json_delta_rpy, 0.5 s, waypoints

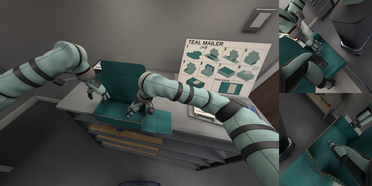R 453 -10 864, -9 -34 -94, 27 90 -35, 25, tips 47 87 62, 23 121 81, 4 129 86. L 490 195 939, 5 35 -94, 14 93 35, 45, tips 13 -11 105, 17 -68 105, 4 -68 105. Base. Head 0 31. Camera 208 1 1270, 70 0 -71, 0 -100 0

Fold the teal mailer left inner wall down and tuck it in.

{"right": {"position": {"x": -0.8, "y": -2.7, "z": -8.1}, "rotation": {"roll": -3.0, "pitch": 1.4, "yaw": 0.0}, "grip": 0.13, "thumb": {"thumb_x": -0.5, "thumb_y": 0.0, "thumb_z": 0.0}, "index": {"index_x": 0.2, "index_y": -0.5, "index_z": -0.5}, "middle": {"middle_x": 0.9, "middle_y": -15.1, "middle_z": 13.4}}, "left": {"position": {"x": 2.4, "y": -0.5, "z": -0.4}, "rotation": {"roll": 3.3, "pitch": -0.4, "yaw": 0.4}, "thumb": {"thumb_x": 0.3, "thumb_y": 0.0, "thumb_z": 0.0}, "index": {"index_x": 0.0, "index_y": -0.2, "index_z": 0.0}, "middle": {"middle_x": 0.0, "middle_y": -0.1, "middle_z": 0.0}}, "base": {"forward": -0.2, "left": 0.0, "turn_left": 0.0}, "head": {"pan": -0.1, "tilt": 0.0}}
